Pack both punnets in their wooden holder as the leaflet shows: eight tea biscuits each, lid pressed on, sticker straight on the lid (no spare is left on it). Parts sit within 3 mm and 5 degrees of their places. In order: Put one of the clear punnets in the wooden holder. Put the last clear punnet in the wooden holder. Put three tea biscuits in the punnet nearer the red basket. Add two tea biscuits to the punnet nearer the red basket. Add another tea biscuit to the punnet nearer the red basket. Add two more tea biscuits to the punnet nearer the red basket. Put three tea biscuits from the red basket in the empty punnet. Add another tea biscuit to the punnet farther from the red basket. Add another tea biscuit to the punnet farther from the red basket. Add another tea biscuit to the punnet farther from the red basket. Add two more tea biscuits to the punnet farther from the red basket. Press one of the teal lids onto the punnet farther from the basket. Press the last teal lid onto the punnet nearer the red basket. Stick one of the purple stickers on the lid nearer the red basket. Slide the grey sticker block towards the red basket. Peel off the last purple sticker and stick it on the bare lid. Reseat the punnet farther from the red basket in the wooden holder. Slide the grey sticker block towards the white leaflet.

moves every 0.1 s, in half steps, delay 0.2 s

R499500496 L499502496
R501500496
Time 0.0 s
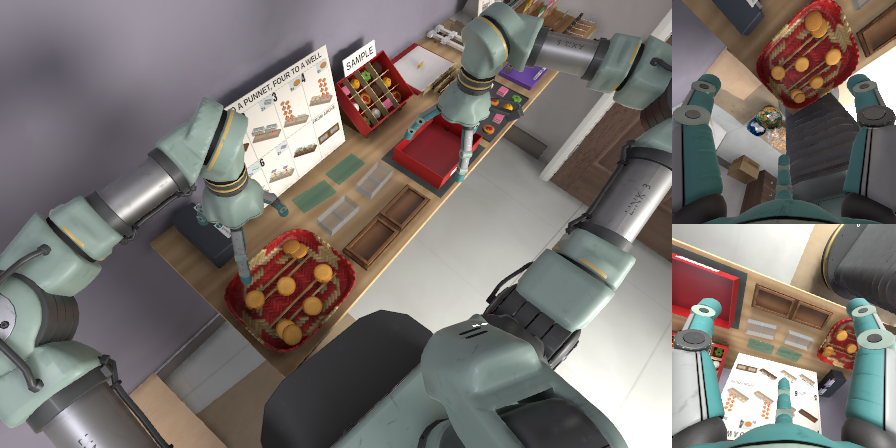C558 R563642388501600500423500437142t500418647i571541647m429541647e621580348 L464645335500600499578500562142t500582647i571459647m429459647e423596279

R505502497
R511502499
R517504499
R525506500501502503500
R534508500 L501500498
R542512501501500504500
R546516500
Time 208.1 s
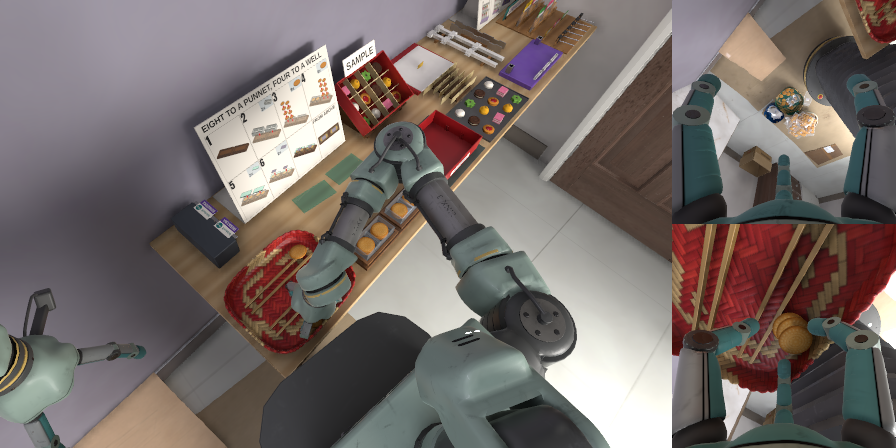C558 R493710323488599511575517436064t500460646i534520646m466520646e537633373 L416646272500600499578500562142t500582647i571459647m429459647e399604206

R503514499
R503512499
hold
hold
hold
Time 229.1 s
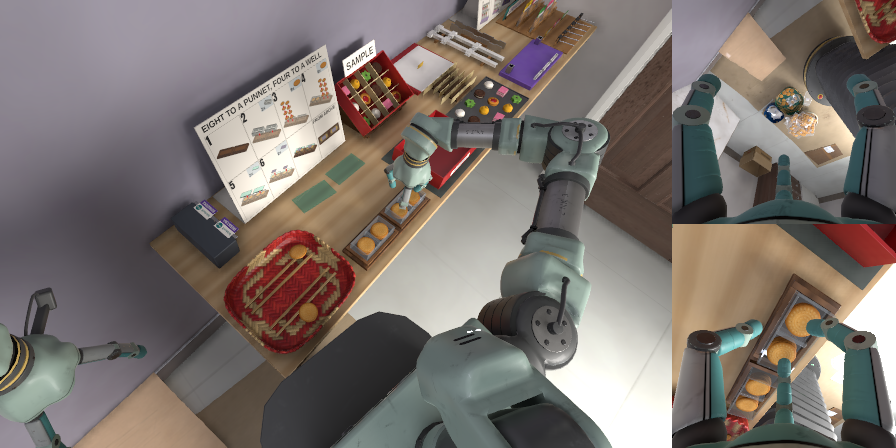C558 R554703404504599511576504435058t500464646i532519646m468519646e612623368 L416646272500600499578500562142t500582647i571459647m429459647e399604206

R499514496
R501514498
R503512499
R503510499
R503508499
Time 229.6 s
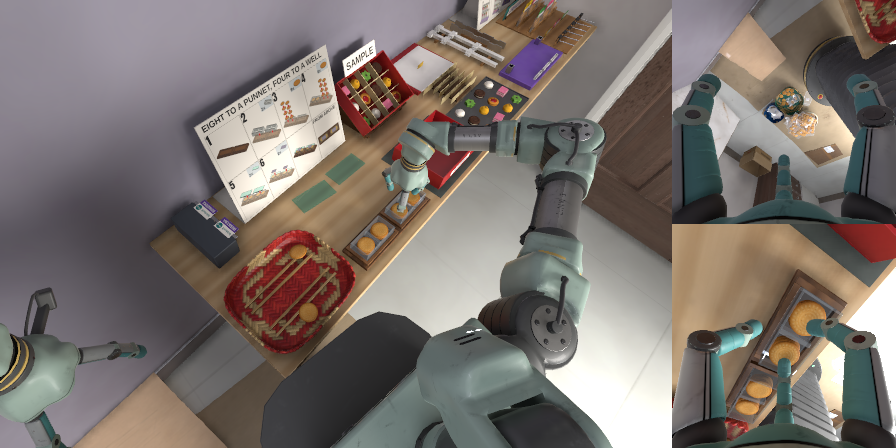C558 R554705403504599511576505435058t500464646i532519646m468519646e612624369 L416646272500600499578500562142t500582647i571459647m429459647e399604206

R502506501
hold
R501502503
hold
hold
R502502501m500500501
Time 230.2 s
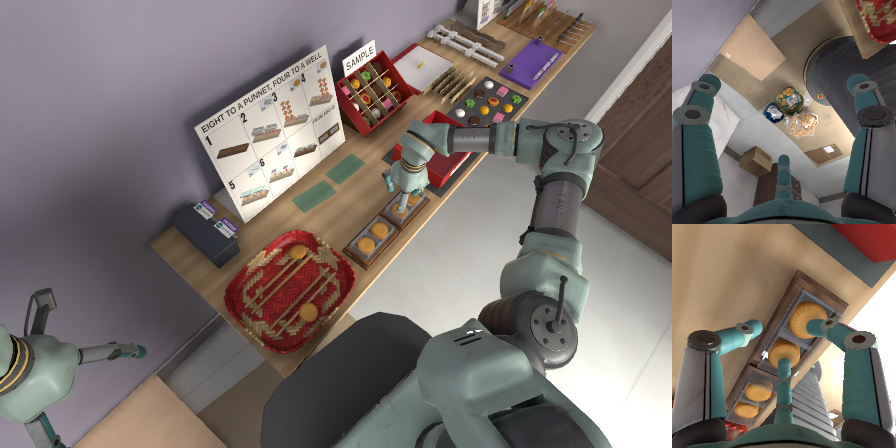C558 R554706403504599511576505435058t500464646i532519646m468519646e612625369 L416646272500600499578500562142t500582647i571459647m429459647e399604206

hold
Rm499500501
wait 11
Rm499500500
hold
hold
R503496499
R503488499t500495500i504502500m495503500
R501478498t500487500i511506500m488507500
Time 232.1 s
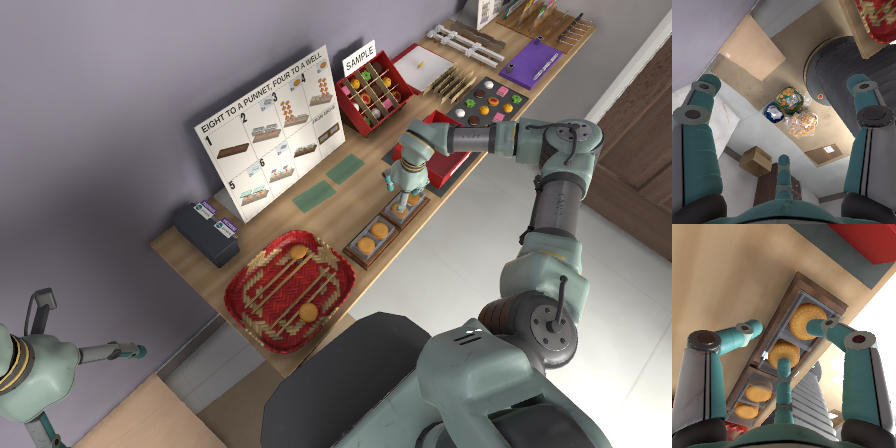C558 R554706404504599511576504435058t500464646i532519646m468518647e612625369 L416646272500600499578500562142t500582647i571459647m429459647e399604206

R498470499497502501500t500479500i518510500m482510500
R490472505m486508500
R481478513496502501500
R467486525496502501500t500497500
R453494535495502503500
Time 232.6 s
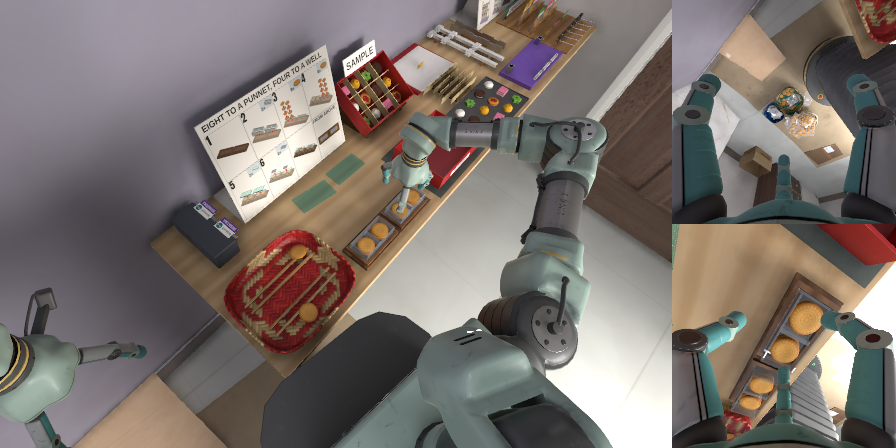C558 R553701404503599510575504434098t500443646i549528647m451528647e611623369 L416646272500600499578500562142t500582647i571459647m429459647e399604206

R436500549495502503500
R425504558492502504500
R417506564492502504500e385498537
R413506567492502504500
R417506562492502504500
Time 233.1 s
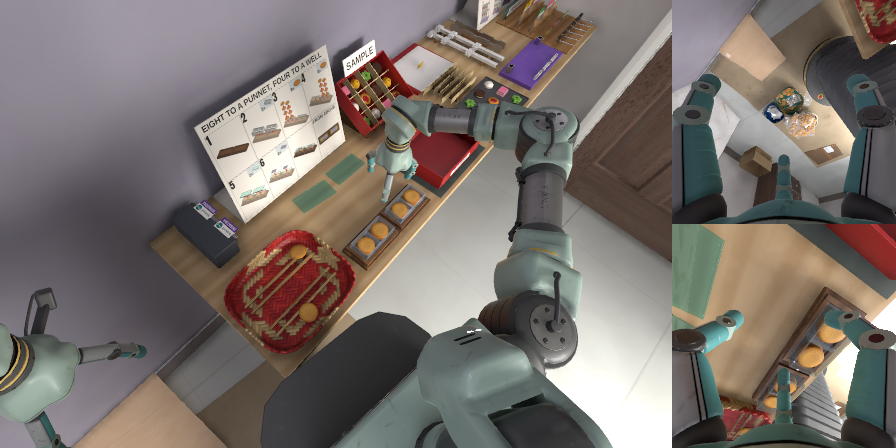C558 R542701413502600506574502433100t500442646i550529646m450528647e601622373 L416646272500600499578500562142t500582647i571459647m429459647e399604206

R426508554
R442510542495502503500
R455512534
R466516529
R471522524
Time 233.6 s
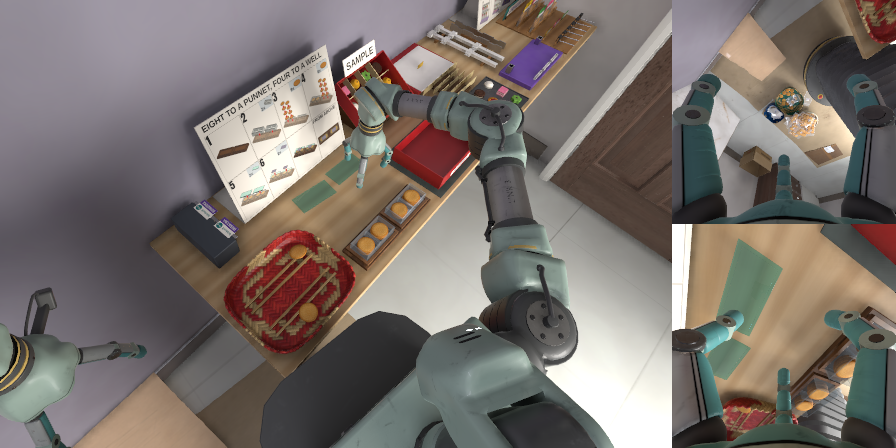C558 R527702425501600500573500432100t500442646i550529646m450528647e576624379 L416646272500600499578500562142t500582647i571459647m429459647e399604206

R476526524
R478530522
R483530522
R483530520
R486526517
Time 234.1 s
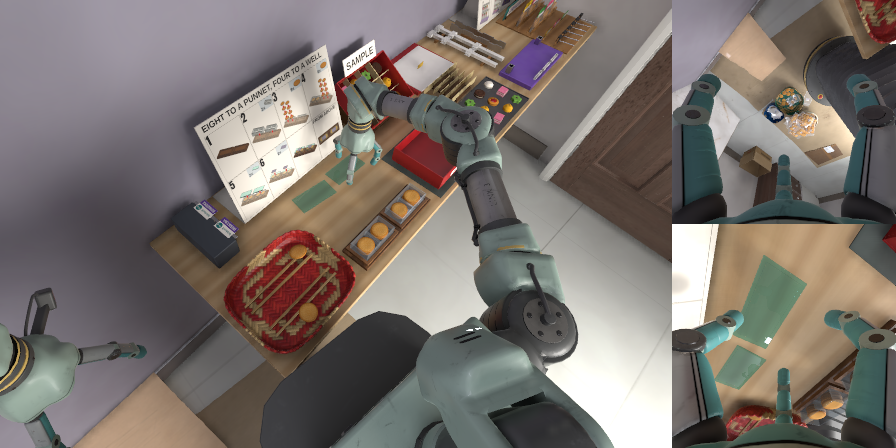C558 R522706429500600500573500432100t500442646i550529646m450528647e568628379 L416646272500600499578500562142t500582647i571459647m429459647e399604206

R489522513
hold
R497508501
hold
hold
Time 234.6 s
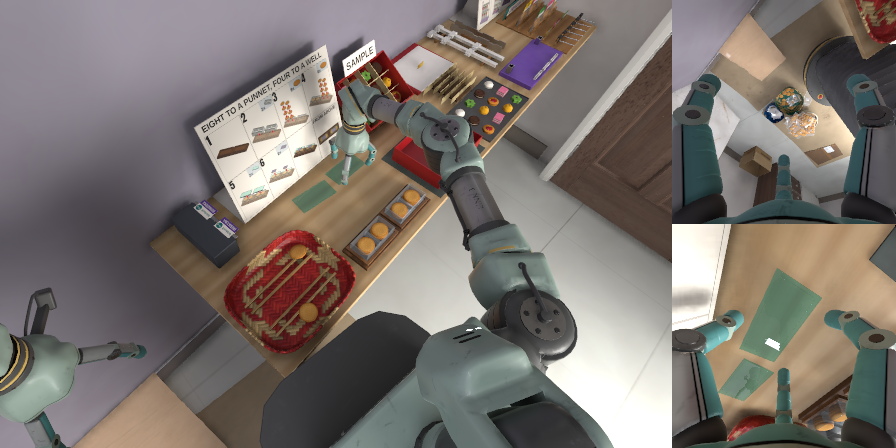C558 R519711433500600500573500432100t500442646i550529646m450528647e560633378 L416646272500600499578500562142t500582647i571459647m429459647e399604206

hold
R501504496
R503506497
R503512499
R503518499
R501522498
R501522498
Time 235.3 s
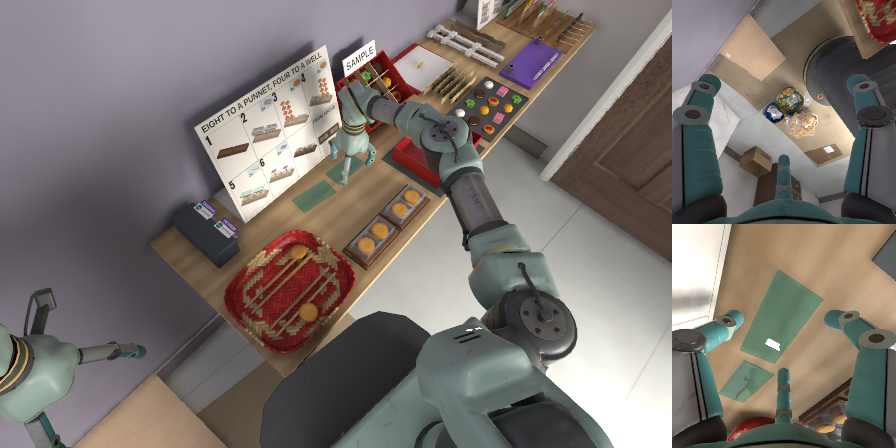C558 R519712433500600500573500432100t500442646i550529646m450528647e559634378 L416646272500600499578500562142t500582647i571459647m429459647e399604206

R501518498
R503514497
R503508497
hold
hold
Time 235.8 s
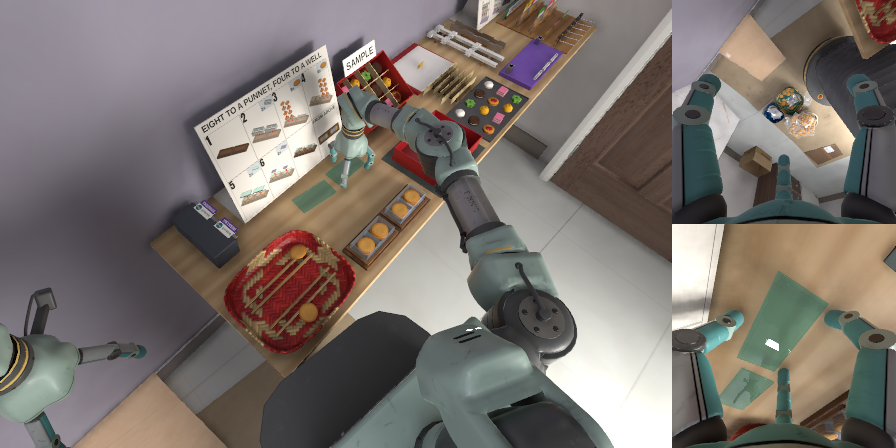C558 R519715433500600500573500432100t500442646i550529646m450528647e558637378 L416646272500600499578500562142t500582647i571459647m429459647e399604206

hold
hold
R503502497m500501500
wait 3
Rt500504500i496498500m503499500
Rt500512500i489494500m510495500
hold
Rt500508500i490494500m510494500
Ri496497500m504497500
